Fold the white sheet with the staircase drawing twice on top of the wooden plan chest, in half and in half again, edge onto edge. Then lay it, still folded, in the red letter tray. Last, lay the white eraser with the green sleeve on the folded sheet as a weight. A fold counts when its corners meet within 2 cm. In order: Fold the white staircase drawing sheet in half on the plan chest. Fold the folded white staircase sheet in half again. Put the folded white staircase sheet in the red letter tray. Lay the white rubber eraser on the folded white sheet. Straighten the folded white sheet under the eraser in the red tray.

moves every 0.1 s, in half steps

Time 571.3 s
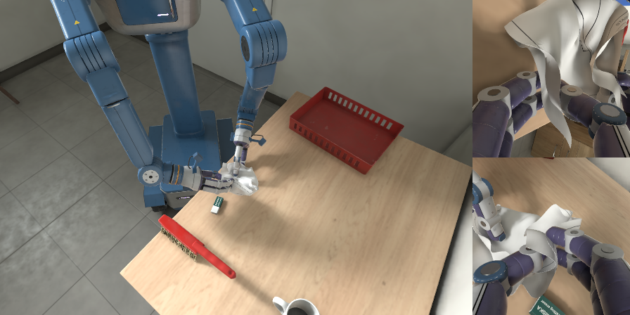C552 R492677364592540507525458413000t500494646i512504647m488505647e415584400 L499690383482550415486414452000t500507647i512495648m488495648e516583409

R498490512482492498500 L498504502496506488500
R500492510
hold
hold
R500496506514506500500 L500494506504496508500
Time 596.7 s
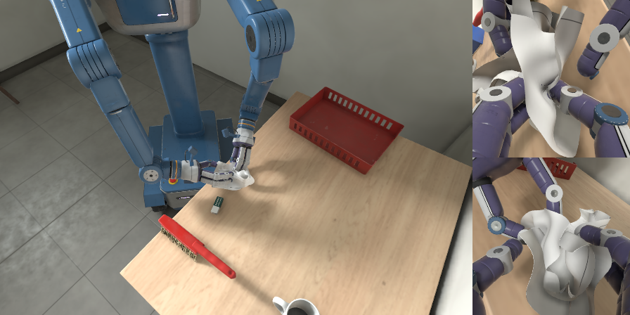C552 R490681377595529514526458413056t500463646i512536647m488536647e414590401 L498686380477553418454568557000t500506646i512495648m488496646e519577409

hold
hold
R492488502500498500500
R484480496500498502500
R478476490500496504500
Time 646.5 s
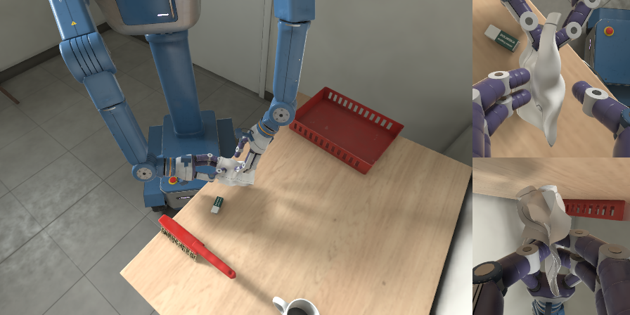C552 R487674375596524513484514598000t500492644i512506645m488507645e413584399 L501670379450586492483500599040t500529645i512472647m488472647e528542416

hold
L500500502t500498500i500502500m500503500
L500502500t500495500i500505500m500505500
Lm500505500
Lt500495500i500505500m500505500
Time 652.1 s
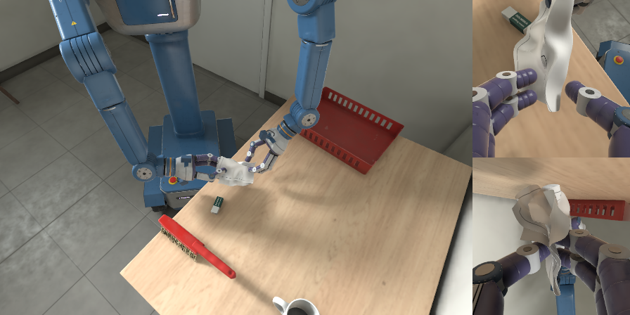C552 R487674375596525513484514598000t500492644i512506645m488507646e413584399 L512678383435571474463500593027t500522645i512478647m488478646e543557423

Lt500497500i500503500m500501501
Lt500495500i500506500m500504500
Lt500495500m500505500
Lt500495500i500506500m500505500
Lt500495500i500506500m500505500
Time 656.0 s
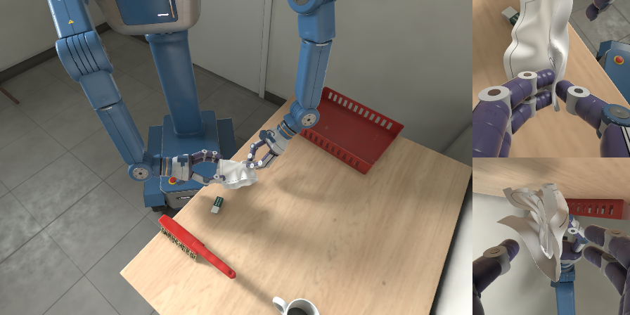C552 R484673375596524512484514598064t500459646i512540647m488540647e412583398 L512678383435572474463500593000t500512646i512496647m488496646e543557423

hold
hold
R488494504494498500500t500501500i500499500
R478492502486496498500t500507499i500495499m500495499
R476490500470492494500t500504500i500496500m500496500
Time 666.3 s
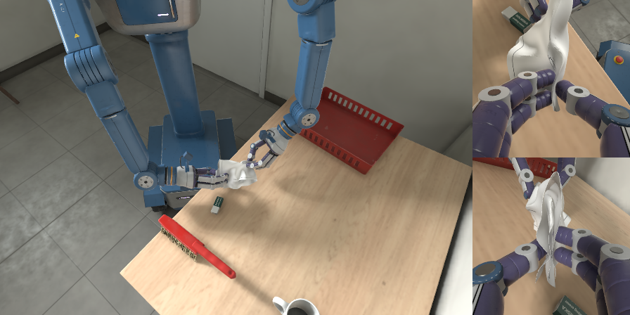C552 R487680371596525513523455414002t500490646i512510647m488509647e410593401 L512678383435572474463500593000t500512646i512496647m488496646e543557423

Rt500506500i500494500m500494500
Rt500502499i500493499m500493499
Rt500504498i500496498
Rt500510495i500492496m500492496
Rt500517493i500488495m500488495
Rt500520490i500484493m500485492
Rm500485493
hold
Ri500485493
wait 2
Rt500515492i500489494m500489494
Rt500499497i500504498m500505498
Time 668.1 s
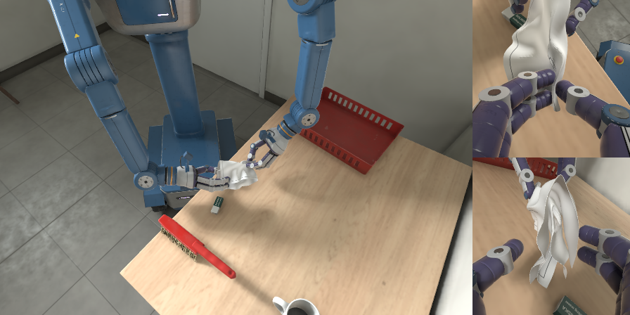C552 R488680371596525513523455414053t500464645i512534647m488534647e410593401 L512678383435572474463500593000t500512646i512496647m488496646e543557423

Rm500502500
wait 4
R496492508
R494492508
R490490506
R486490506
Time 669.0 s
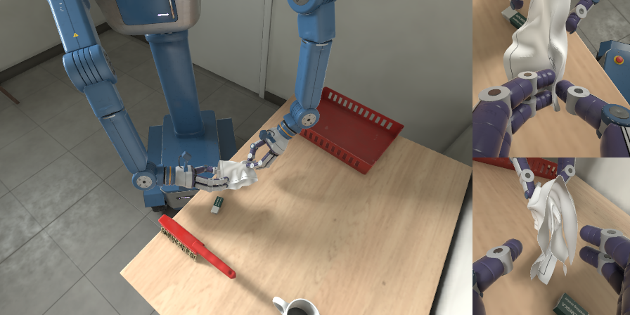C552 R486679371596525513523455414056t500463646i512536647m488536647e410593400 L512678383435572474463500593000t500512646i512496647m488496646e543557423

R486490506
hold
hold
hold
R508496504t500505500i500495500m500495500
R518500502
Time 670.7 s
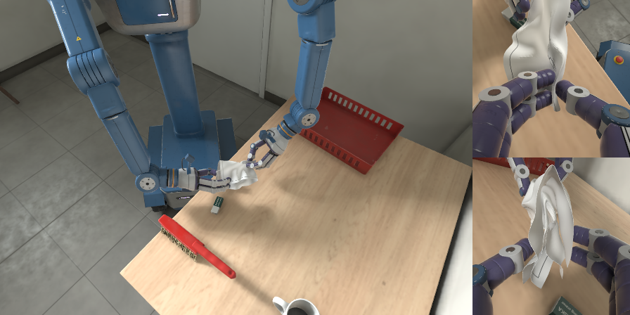C552 R489681369596525513523455414031t500476646i512524647m488524647e410596402 L512678383435572474463500593000t500512646i512496647m488496646e543557423

Rt500505500i500495500m500494500
Rt500505500i500494500m500494500
Rt500505500i500495500m500494500
Rt500505500i500494500m500494500
Rt500505500i500494500m500494500
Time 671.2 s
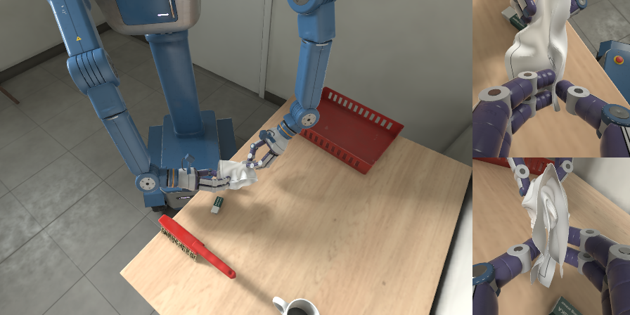C552 R489681369596525513523455414015t500484646i512516647m488515647e410596402 L512678383435572474463500593000t500512646i512496647m488496646e543557423

Rt500505500i500494500m500494500
Rt500505500i500494500m500494500
Rt500505500i500494500m500494500
Rt500506500i500494500m500494500
Rt500506499i500494499m500494499
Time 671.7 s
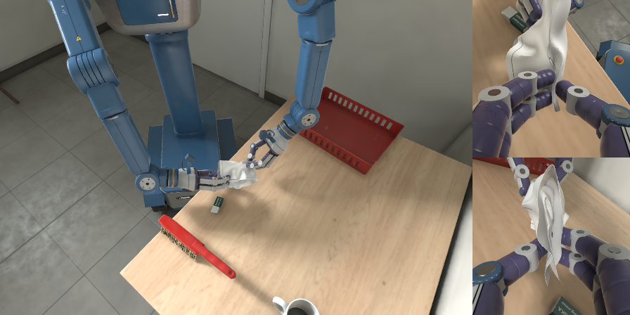C552 R489681369596525513523455414001t500490646i512508648m488507648e410596402 L512678383435572474463500593000t500512646i512496647m488496646e543557423

Rt500507499i500493499m500493499
Rt500502499i500492499
Rt500508497i500493497m500493497
Rt500517492i500486493m500486493
Rt500525487i500481490m500481490
Rt500526486i500480490m500479489
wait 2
Rt500521489i500484492m500484492
Rt500502496i500502497m500502497
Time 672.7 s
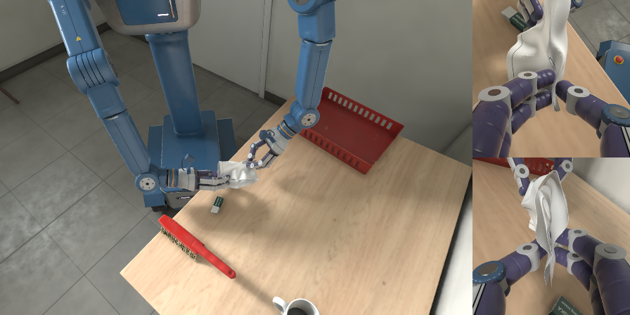C552 R489681369596525513523455414000t500490647i512507648m488506648e410596402 L512678383435572474463500593000t500512646i512496647m488496646e543557423

Rt500481499i500521499m500520499
Rt500474499i500524499m500526499
Rt500473500i500526500m500526500
Rt500486500i500515500
Rt500495500i500507500
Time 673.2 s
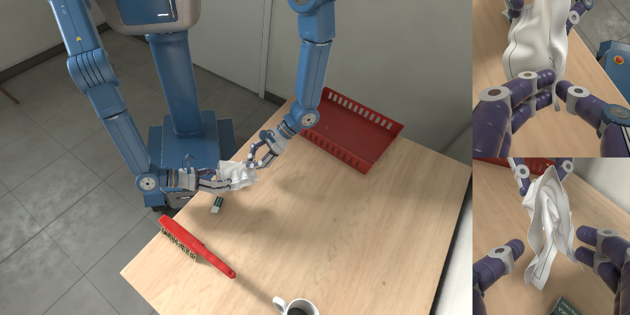C552 R489681369596525513523455414053t500463645i512534647m488533647e410596402 L512678383435572474463500593000t500512646i512496647m488496646e543557423

hold
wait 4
R496490508
R492490508
R488490508
R484488508
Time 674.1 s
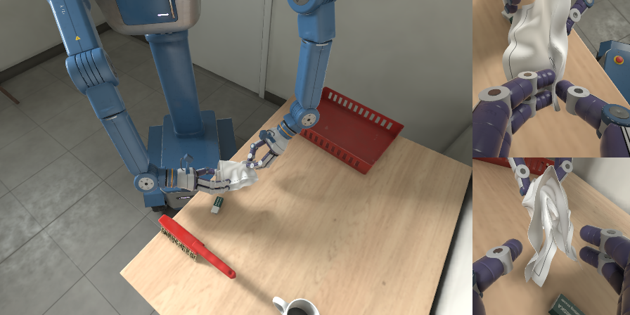C552 R488680369596525513523455414056t500463645i512536647m488536646e410595401 L512678383435572474463500593000t500512646i512496647m488496646e543557423

R484488508
hold
R496492508
hold
R498492508
R502486508502496502500t500503500i500498500m500498500
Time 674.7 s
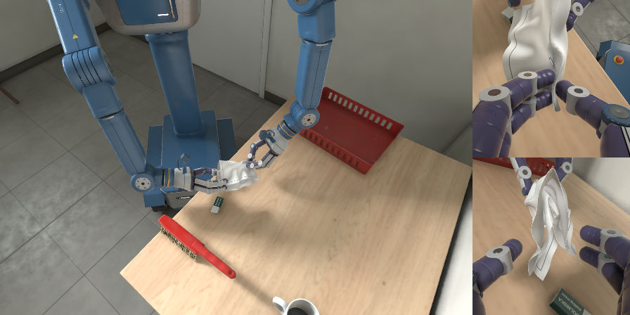C552 R486680369596525513523455414056t500463645i512536647m488536646e409594400 L512678383435572474463500593000t500512646i512496647m488496646e543557423

R506478506502488506500t500510498i500493499m500493499
R512474508502480510500t500504500i500497500m500497500
R514478512504478510500t500511498i500490499m500490499
R510484514504484508500t500497501i500502501m500501501
hold
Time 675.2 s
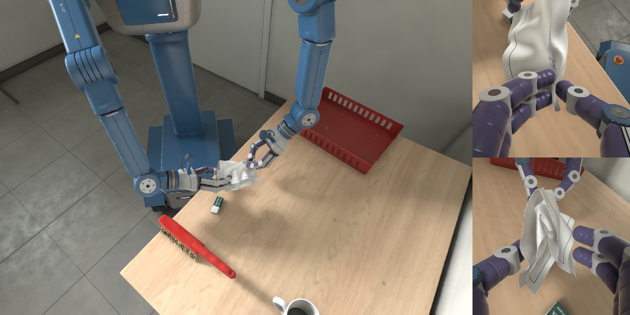C552 R489677370591531528539461417039t500472644i512528646m488529646e410594401 L512678383435572474463500593000t500512646i512496647m488496646e543557423

Ri500505500
Rm500502500
hold
hold
R496488512
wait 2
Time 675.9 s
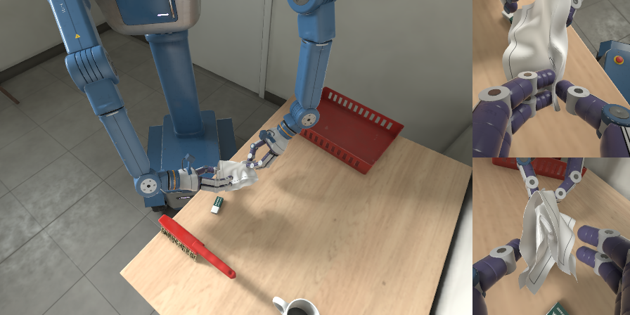C552 R489677370591532528539461417049t500466646i512533646m488533647e411594401 L512678383435572474463500593000t500512646i512496647m488496646e543557423

R496488512
hold
hold
Rt500505500i500495500m500495500
hold
Rt500505500m500495500
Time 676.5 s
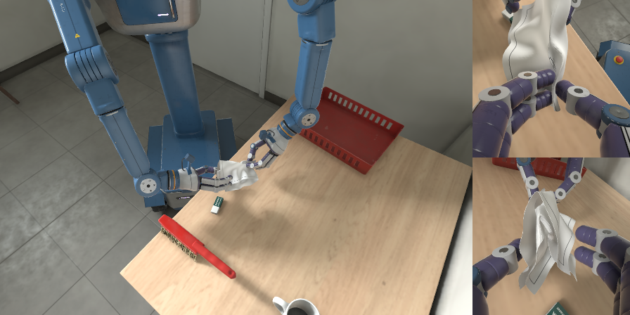C552 R489677370591532528539461417043t500470646i512530646m488530647e411594401 L512678383435572474463500593000t500512646i512496647m488496646e543557423

Rt500505500i500495500m500495500
Rt500505500m500495500
Rt500505500i500496500m500495500
Rt500505500i500496500m500495500
Rt500505500i500496500m500495500
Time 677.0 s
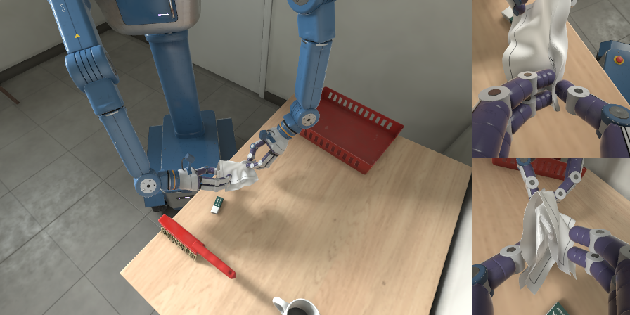C552 R489677370591532528539461417030t500477646i512524646m488523647e411594401 L512678383435572474463500593000t500512646i512496647m488496646e543557423

Rt500505500i500496500m500495500
Rt500505500i500496500m500495500
Rt500505500i500496500m500495500
Rt500505500i500496500m500495500
Rt500505500i500496500m500495500
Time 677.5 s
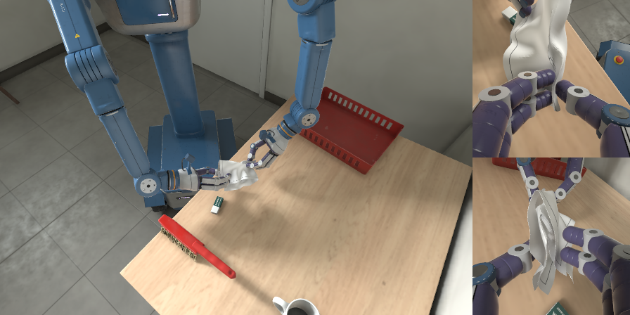C552 R489677370591532528539461417017t500484646i512519646m488516647e411594401 L512678383435572474463500593000t500512646i512496647m488496646e543557423

Rt500505500i500496500m500495500
Rt500505500i500496500m500495500
Rt500505500i500496500m500494500
Rt500505500i500496501m500494500
Rt500506499i500496500m500494499
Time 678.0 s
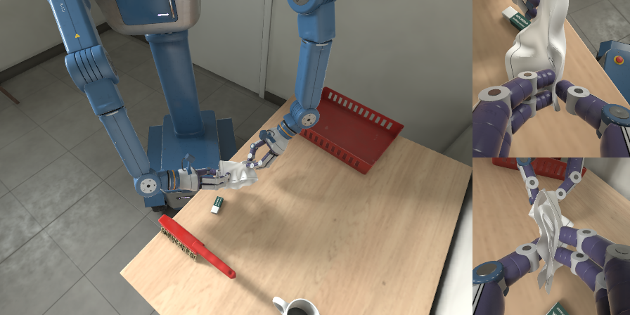C552 R489677370591532528539461417003t500491646i512513647m488509647e411594401 L512678383435572474463500593000t500512646i512496647m488496646e543557423

Rt500506499i500495500m500493499
Rt500507499i500494499m500493499
Rt500502499i500494500m500493499
Ri500493499m500497498
Ri500492499
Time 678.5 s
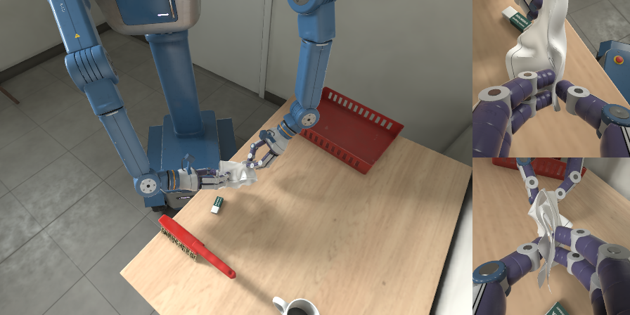C552 R489677369591532528539461417000t500490647i512509648m488507648e411594401 L512678383435572474463500593000t500512646i512496647m488496646e543557423

Ri500492499
Ri500492499
Rt500507497i500495498m500495498
R498490514t500511495i500493496m500491496
Rt500515493i500490494m500488495
Rt500515493
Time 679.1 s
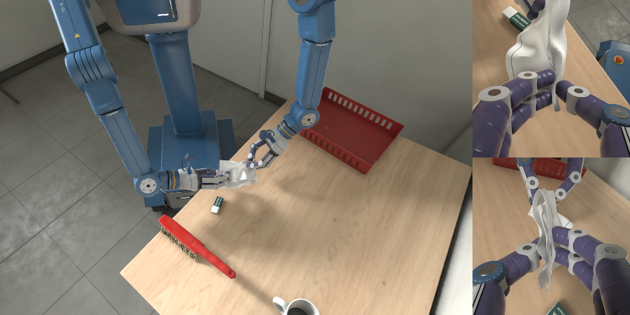C552 R489677370591532528539461417000t500491646i512507648m488507647e411593401 L512678383435572474463500593000t500512646i512496647m488496646e543557423

hold
hold
Lt500492496i500505497m500503498
Lt500504499i500491500m500490501
Lt500518500i500475500m500477501
Lt500523500i500477500m500473501
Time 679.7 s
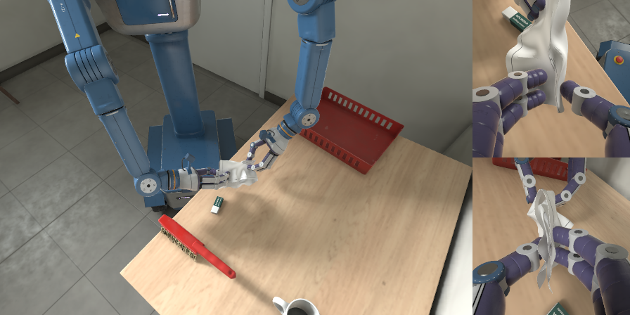C552 R489677370591532528539461417000t500491646i512507647m488507647e411593401 L512678383435572474463500593012t500517645i512488647m488487647e543557423

Li500478500m500479500
hold
hold
hold
hold
hold
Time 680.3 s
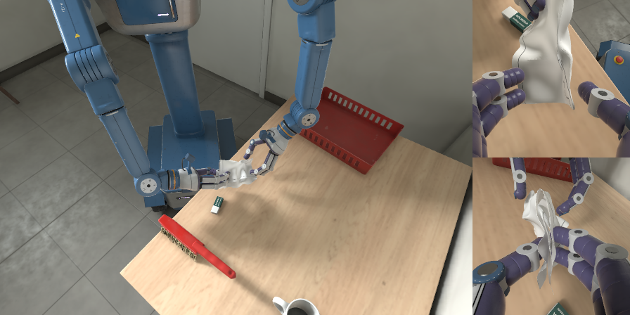C552 R489677370591532528539461417000t500491646i512507647m488507647e411593401 L512678383435572474463500593051t500535645i512466647m488467647e543557423

L498502504484494500500
L496506504470488500500
L498510504464486501500
L498510504464486501500
L496510502464484499500
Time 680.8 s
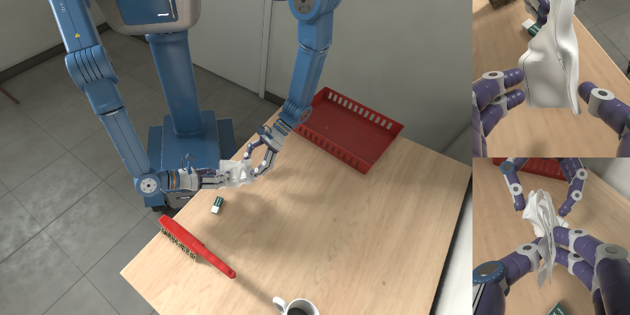C552 R489677370591532528539461417000t500491646i512507647m488507647e411593401 L511680382439561449454524585052t500535645i512466647m488466647e545562425

L496510502464484499500
L496510502464486499500
L498510502462486499500
L498510502462484501500
L496510502466486501500
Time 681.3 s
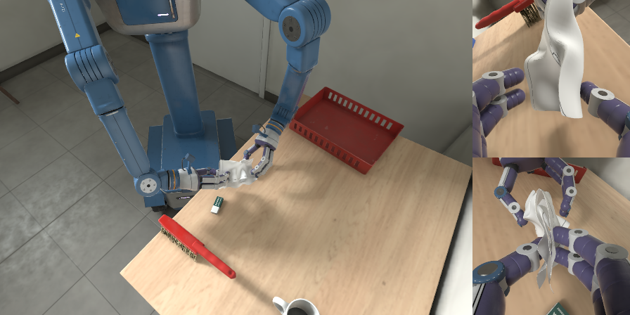C552 R489677370591532528539461417000t500491646i512507647m488507647e411593401 L510683381448540425444550566052t500535645i512466647m488466647e541577422

L496504504478492500500
L498500504
hold
hold
L500496504t500495500i500505500m500505500
L500494506
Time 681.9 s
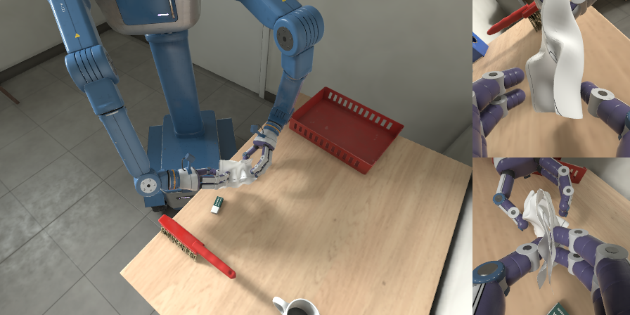C552 R489677370591532528539461417000t500491646i512507647m488507647e411593401 L510683381450535421442554561050t500534645i512467647m488467647e539582421

Lt500495500i500505500m500505500
Lt500495500i500506500m500505500
Lt500495500i500506500m500505500
Lt500495500i500506500m500505500
Lt500495500i500506500m500505500
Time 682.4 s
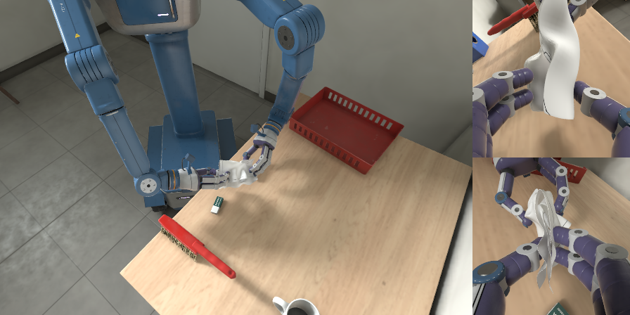C552 R489677370591532528539461417000t500491646i512507647m488507647e411593401 L510683381450535421442554561034t500526645i512476647m488475647e539582421

Lt500495500i500506500m500505500
Lt500495500i500506500m500505500
Lt500495500i500506500m500505500
Lt500495500i500506500m500505500
Lt500495500i500506500m500505500
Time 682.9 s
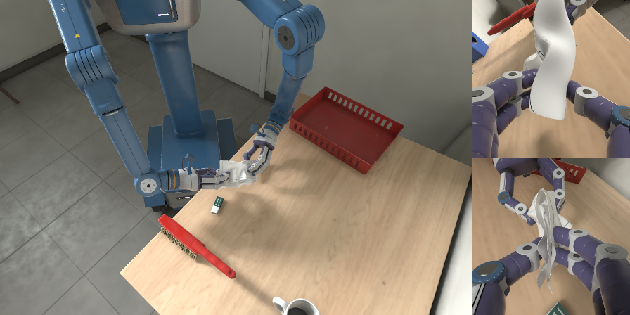C552 R489677370591532528539461417000t500491646i512507647m488507647e411593401 L510683381450535421442554561019t500519645i512484647m488482647e539582421

Lt500495500i500506500m500506500
Lt500495500i500506500m500506500
Lt500495500i500506500m500506500
Lt500494499i500507499m500506499
Lt500494500i500508499m500507500
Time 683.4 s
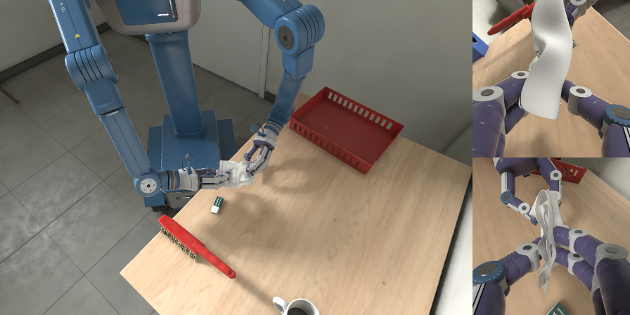C552 R489677370591532528539461417000t500491646i512507647m488507647e411593401 L510683381450535421442554561007t500514646i512491648m488489647e539582421

Lt500494500i500508499
Lt500499499i500508498m500507499
Li500508498m500509498
Lt500494498i500505498m500504498
Lt500489497i500506497m500505498
